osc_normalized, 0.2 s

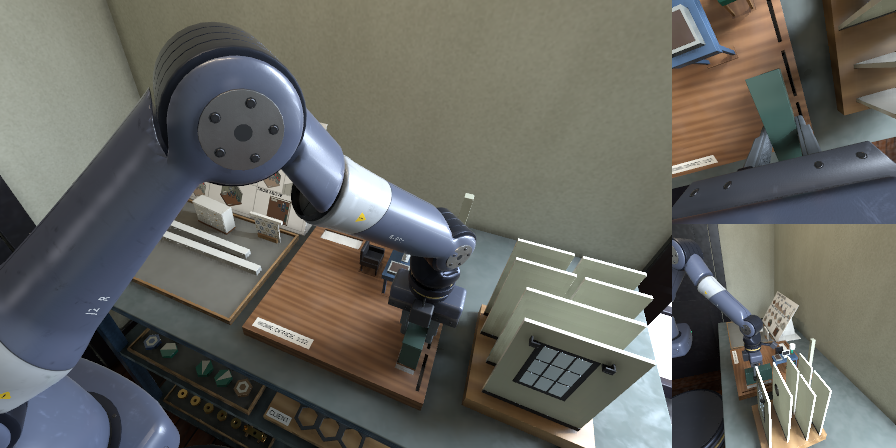R 448 -379 105, 1 0 -100, -4 -100 0, 34. Base. Camera 56 -373 660, 71 28 -65, 37 -93 1

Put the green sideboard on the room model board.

[0.002, 0.007, -0.034, 0.000, 0.000, 0.000, 0.50, 0.000, 0.000, 0.000]
